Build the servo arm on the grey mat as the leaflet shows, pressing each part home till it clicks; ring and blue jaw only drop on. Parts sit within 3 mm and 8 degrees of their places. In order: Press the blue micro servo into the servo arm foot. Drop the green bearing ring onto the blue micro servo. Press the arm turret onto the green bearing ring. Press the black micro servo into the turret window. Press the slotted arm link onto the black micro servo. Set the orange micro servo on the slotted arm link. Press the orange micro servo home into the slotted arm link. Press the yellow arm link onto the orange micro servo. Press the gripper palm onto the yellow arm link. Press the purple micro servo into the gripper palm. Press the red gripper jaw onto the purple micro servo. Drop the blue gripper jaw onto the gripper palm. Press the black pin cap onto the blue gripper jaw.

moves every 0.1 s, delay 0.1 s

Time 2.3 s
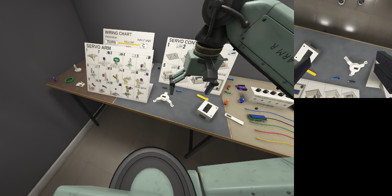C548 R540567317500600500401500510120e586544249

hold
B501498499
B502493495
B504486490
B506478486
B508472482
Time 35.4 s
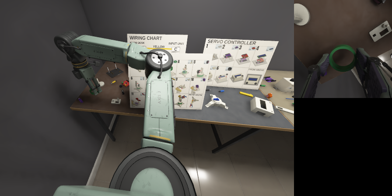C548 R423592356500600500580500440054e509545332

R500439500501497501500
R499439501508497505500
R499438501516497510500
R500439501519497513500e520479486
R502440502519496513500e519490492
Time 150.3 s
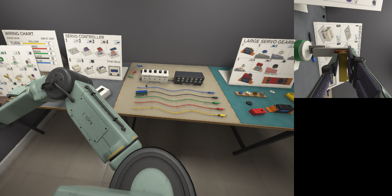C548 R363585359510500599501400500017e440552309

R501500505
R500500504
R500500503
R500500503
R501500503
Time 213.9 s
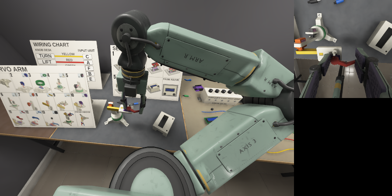C548 R487577308490599499599510491050e576543286

hold
hold
R495504502501500498500
R495500502501500496500
R495498502501500495500
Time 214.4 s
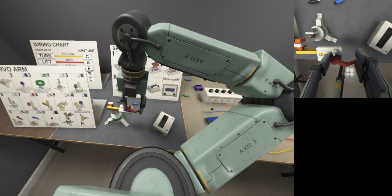C548 R487577308491600499599509491050e576543286

R496497502501500496500
R496495501501501496500
R497494501501500496500
hold
hold
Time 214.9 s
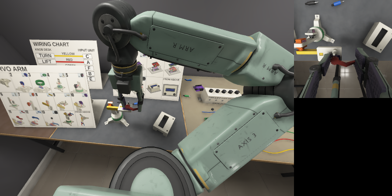C548 R486574309501600499600499491050e571535288

R500499500
hold
hold
R500499500500500501512
hold
hold
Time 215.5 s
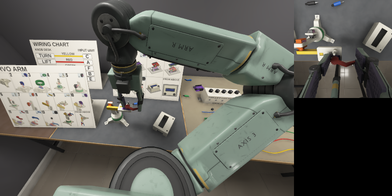C548 R486574309500600499600500491053e571535288

hold
hold
hold
R500498500
R500496500
R500491499502501500500
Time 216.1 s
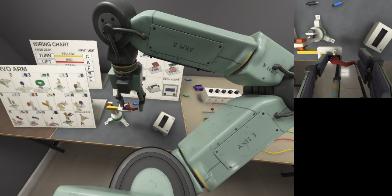C548 R486573309499600500600501491062e571535288

R500485498505501501500
R499481491507503502500
R498479481508507503500
R499481473507511504460
R503484469505515504500e508494472
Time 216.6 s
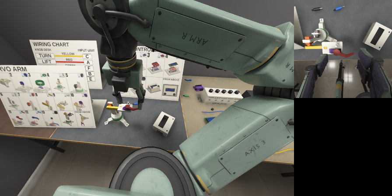C548 R485565304497600509599504485062e572531282

R511489479503519504500e510499471
R521493499501521502500
R531497520500521501500
R539499536500521500500
R543500543500520500500
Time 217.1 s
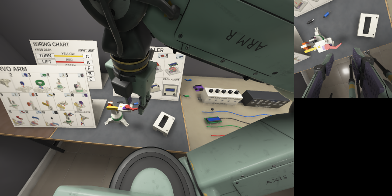C548 R494559300497598517588511453035e577531267

R545500546500521499500
R543500546500521500500e503504495
R543500547501521500500e504509505
R543500547501520500500e503507507
R544500548501521501500e500502506
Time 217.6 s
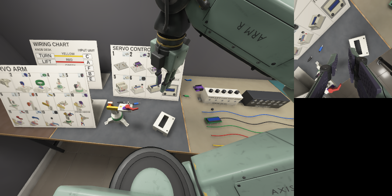C548 R517559324502599516564511424022e581536263

R543500546502521501500e498498506
R545500547502521501500
R543500547502520501500e496500515
R544500548502521501500e496504522
R543501547502521501500e494503524
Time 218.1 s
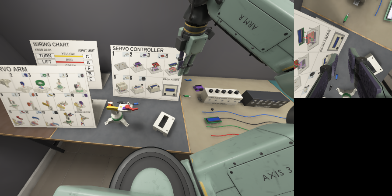C548 R540559349504599515530513406022e580536268

R544501548502521501500
R542500547502521501500
R542500546502521501500
R539506545501520502500
R533515543498521504500
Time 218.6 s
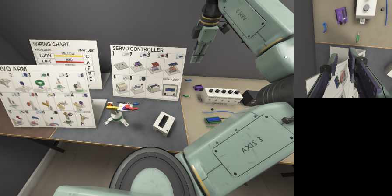C548 R563559373506599514492515401022e574536283

R522528539494521505500
R513541534491521505500
R507550531492520504500
R503554530496520502500
R501555528500520499500
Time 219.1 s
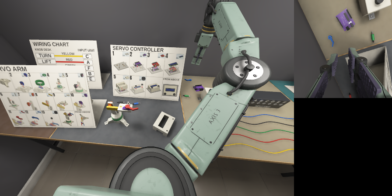C548 R575576392499600501454500411022e561545308

R501553525501518498500
R501545519501513499500
R500537513501509500500
R499526508501505500500
R500514503
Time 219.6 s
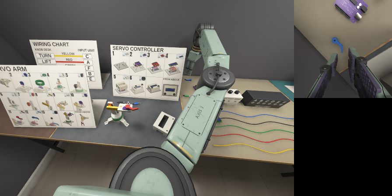C548 R575602403499600500431500427022e557557316

R500507501
hold
hold
hold
R500504501
R500509501
